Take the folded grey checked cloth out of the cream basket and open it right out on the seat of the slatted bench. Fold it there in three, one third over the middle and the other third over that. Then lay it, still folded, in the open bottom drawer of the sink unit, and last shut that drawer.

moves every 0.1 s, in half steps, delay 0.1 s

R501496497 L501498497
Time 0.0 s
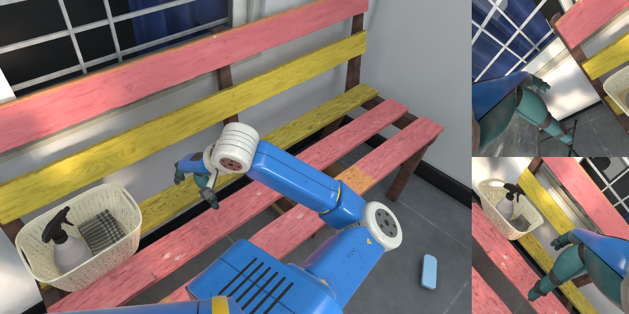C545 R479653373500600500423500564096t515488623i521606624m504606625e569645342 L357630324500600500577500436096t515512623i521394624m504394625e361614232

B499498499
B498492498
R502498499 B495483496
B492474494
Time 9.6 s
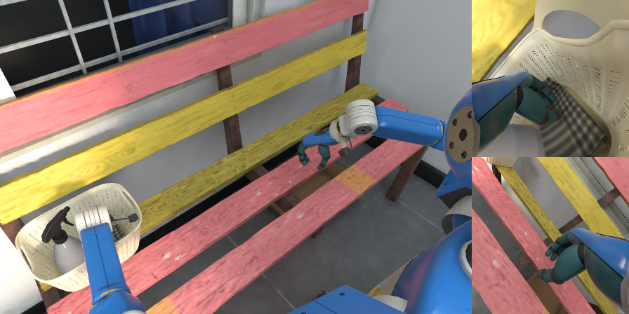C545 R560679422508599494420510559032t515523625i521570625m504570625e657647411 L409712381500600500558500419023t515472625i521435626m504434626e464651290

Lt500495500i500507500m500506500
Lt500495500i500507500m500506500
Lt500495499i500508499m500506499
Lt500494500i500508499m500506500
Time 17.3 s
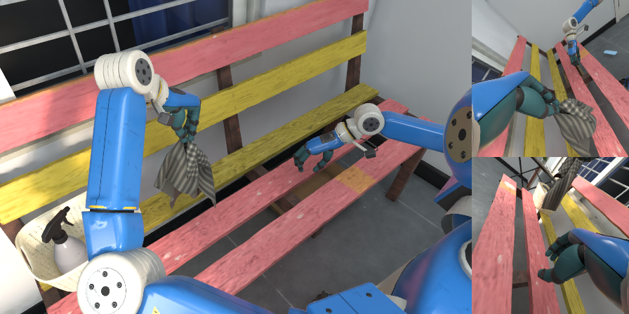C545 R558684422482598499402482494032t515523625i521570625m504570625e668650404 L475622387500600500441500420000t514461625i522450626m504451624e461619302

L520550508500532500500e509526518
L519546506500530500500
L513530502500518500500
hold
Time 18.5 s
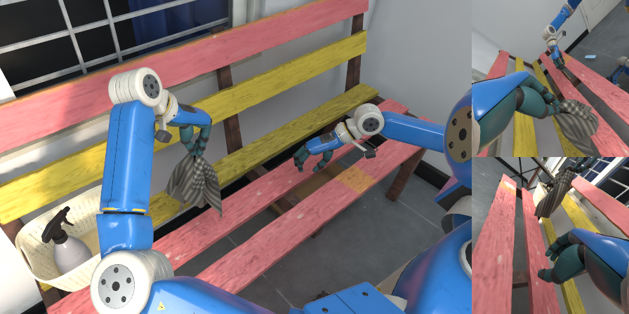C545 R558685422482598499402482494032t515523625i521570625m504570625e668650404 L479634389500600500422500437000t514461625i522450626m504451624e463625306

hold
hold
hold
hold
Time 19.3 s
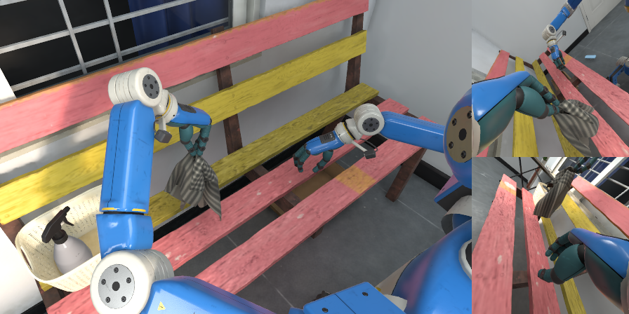C545 R558685422482598499402482494032t515523625i521570625m504570625e668650404 L479635389500600500422500437000t514461625i522450626m504451624e463625306

hold
hold
hold
hold
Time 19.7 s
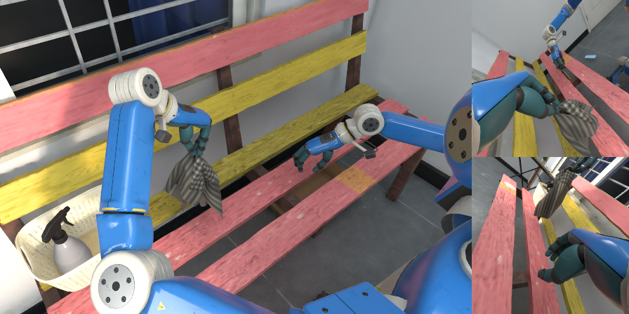C545 R558685422482598499402482494032t515523625i521570625m504570625e668650404 L479635389500600500422500437000t514461625i522450626m504451624e463625306

hold
hold
hold
hold
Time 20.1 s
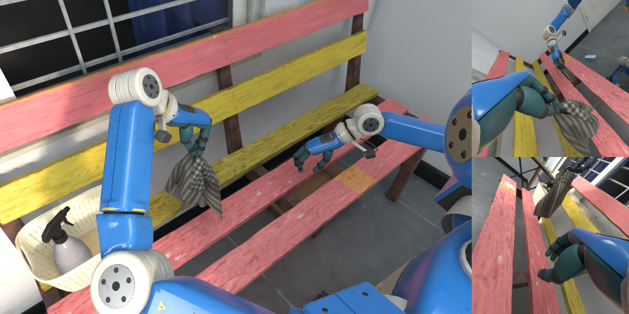C545 R558685422482598499402482494032t515523625i521570625m504570625e668650404 L479635389500600500422500437000t514461625i522450626m504451624e463625306

hold
hold
hold
hold
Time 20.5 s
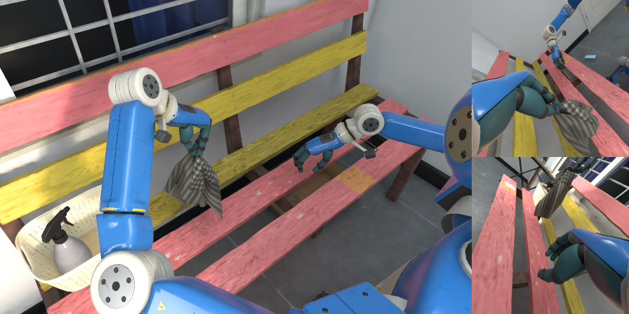C545 R558685422482598499402482494032t515523625i521570625m504570625e668650404 L479635389500600500422500437000t514461625i522450626m504451624e463625306

hold
hold
hold
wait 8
R492492502486506503500t500491500i500509500m500509500 L507486501500486500500
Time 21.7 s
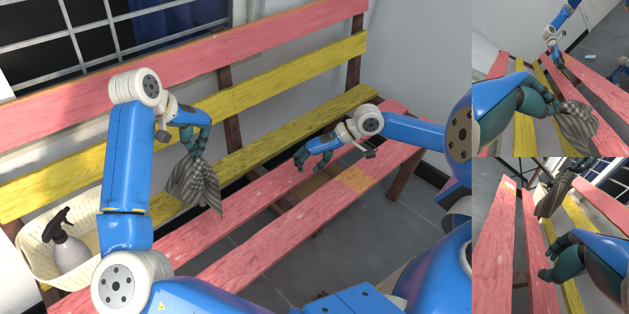C545 R558685422482598499402482494032t515523625i521570625m504570625e668650404 L479635389500600500422500437000t514461625i522450626m504451624e463625306

R483486507474512507500 L515474503500472500500
R478482509469516510500 L518466504502466499500
R478482509468518512500 L519468506502464499500
R478482509468518512500 L519468506500464500500
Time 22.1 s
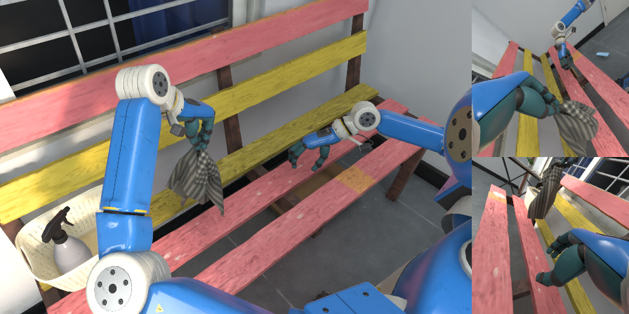C545 R555683423478597486402478504048t515516625i521579625m504579625e666652404 L481631390500600500433500426000t514461625i522450626m504451624e463624304

R480484508467518510500 L519468506500464500500
R480484508469518510500 L518468504502464499500
R479484507469518510500 L518468504502464499500
R479484507468518512500 L518468504500464500500
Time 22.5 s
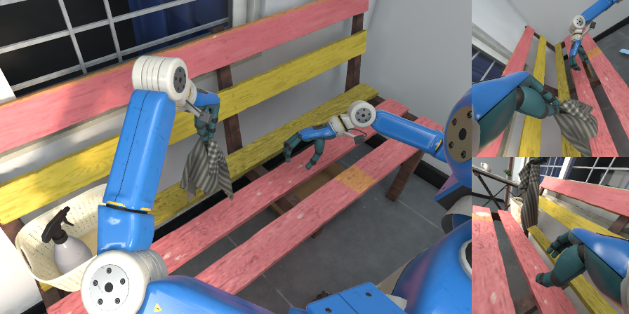C545 R549679425467588466406474524049t515515625i521579625m504579625e663656404 L486624392500600500457500410000t514461625i522450626m504451624e462621303

R479484507468518512500 L519468506500464500500
R480486508469518510500 L519468506500464500500
R477484508469518510500 L518468504500464500500
R479484507470518511500 L518468504500464500500
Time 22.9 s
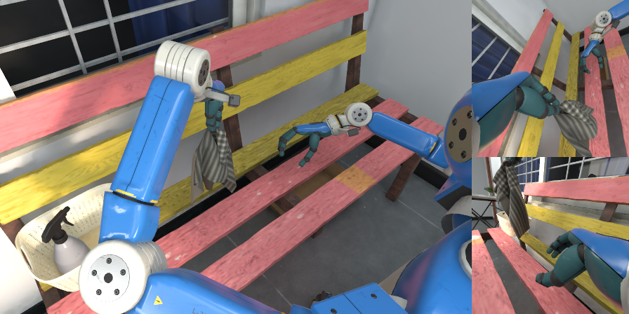C545 R544676426456575451413476542049t515515625i521579625m504579625e660660403 L489618393500600500482500402000t514461625i522450626m504451624e462615305

R479486507470518511500 L520468503501464502500
R479486507467518510500 L521468505503464501500
R480486506467518510500 L519470506502464499500
R478486505470518511500 L519468506500464500500
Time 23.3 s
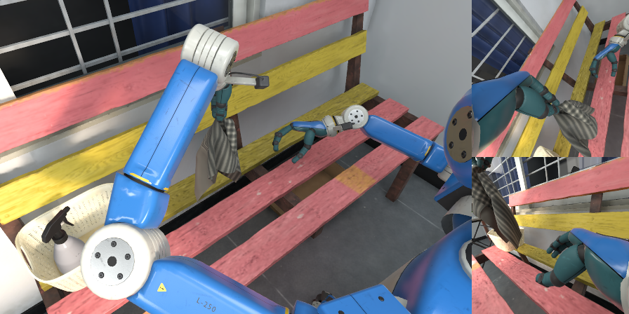C545 R540673427445561443420481556049t515515625i521579625m504579625e657664402 L493613395500600500505500400000t514461625i522450626m504451624e464609307

R479486507470518511500 L518468504500464500500
R480486504469518510500 L518468504500466500500
R480486504467518510500 L516470505500468500500
R479488502468518512500 L512480501500478500500
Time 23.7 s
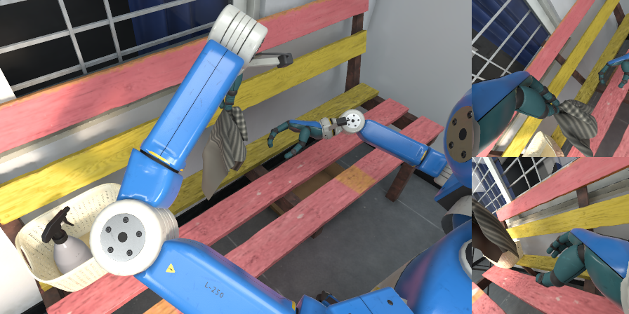C545 R534670428433541438430491571049t515515625i521579625m504579625e655668401 L497606397500600500533500406000t514461625i522450626m504451624e467602312

R480488504472516510500
R487490500482510505500
L499498498
hold
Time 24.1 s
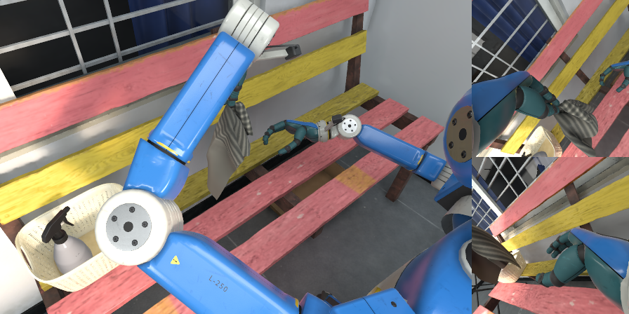C545 R530668429425526439437501578049t515515625i521579625m504579625e654670400 L498604397500600500540500408000t514461625i522450626m504451624e469600314

hold
hold
hold
hold
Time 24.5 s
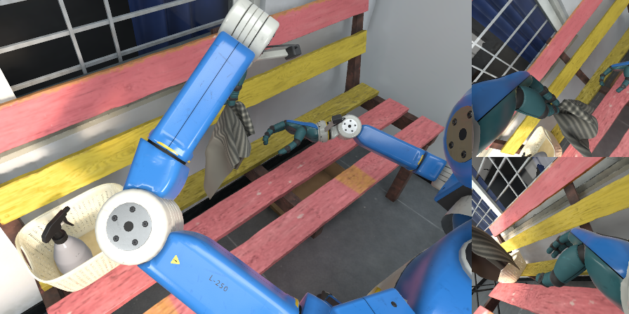C545 R531668429425526439437501578049t515515625i521579625m504579625e654670400 L498604397500600500540500408000t514461625i522450626m504451624e469600314

hold
hold
hold
hold
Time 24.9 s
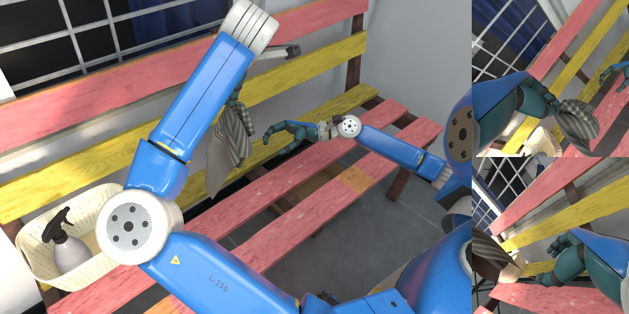C545 R531668429425526439437501578049t515515625i521579625m504579625e654670400 L498604397500600500540500408000t514461625i522450626m504451624e469600314

hold
hold
hold
hold
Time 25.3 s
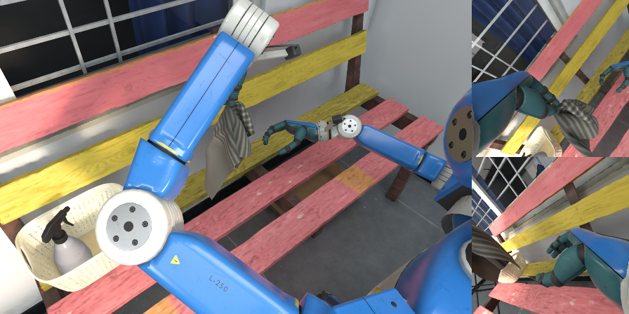C545 R531668429425526439437501578049t515515625i521579625m504579625e654670400 L498604397500600500540500408000t514461625i522450626m504451624e469600314

hold
hold
hold
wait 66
R486496482500512500500
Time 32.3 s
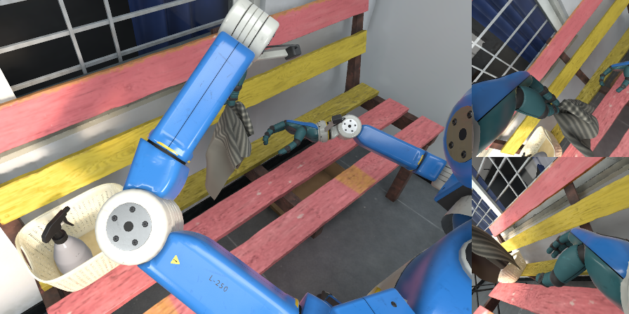C545 R531668429425526439437501578049t515515625i521579625m504579625e654670400 L498604397500600500540500408000t514461625i522450626m504451624e469600314

R475494466500522500500
R472492451501524502500
R470490448501524502500e487542471
R470490451501524502500e458590436
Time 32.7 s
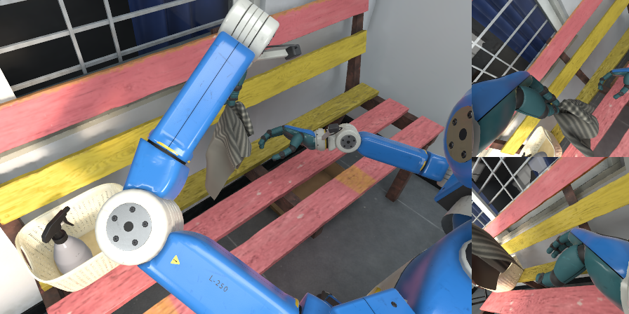C545 R527667424419527448447500585049t515515625i521579625m504579625e656667400 L498604397500600500540500408000t514461625i522450626m504451624e469600314

R467492459501526502500e438600424
R465492464500524500500
R462492470500518500500
R459494478
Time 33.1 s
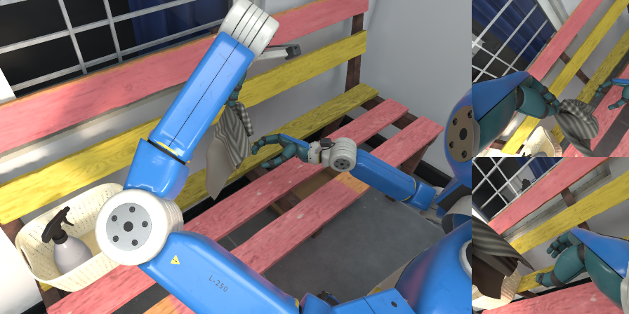C545 R520666415411526463462500592049t515515625i521579625m504579625e646685387 L498604397500600500540500408000t514461625i522450626m504451624e469600314

R458498484
R459498487
R460498489
R460496489
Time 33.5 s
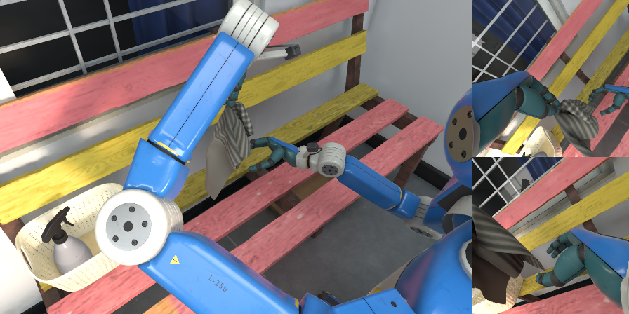C545 R510666412409526466465500594049t515515625i521579625m504579625e635690383 L498604397500600500540500408000t514461625i522450626m504451624e469600314

R469496492
R486496494
hold
hold
